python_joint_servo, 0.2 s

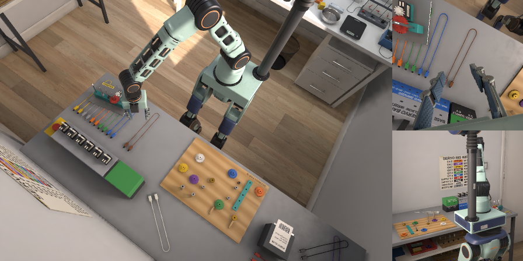R joints 26 31 -2 105 1 44 -68, 455 -227 164, 0 -1 -100, -64 77 0, 62. Torso joints 405. Base. Camera 781 187 1173, -39 -14 -91, -56 82 11
arm.servo_j([0.460, 0.536, -0.036, 1.837, 0.018, 0.767, -1.194])
arm.gripper.move(0.062)
torso.move(0.405)
base.move(0.000, 0.000, 0.000)

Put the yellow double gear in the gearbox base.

arm.servo_j([0.321, 0.526, -0.055, 1.905, 0.046, 0.714, -1.008])
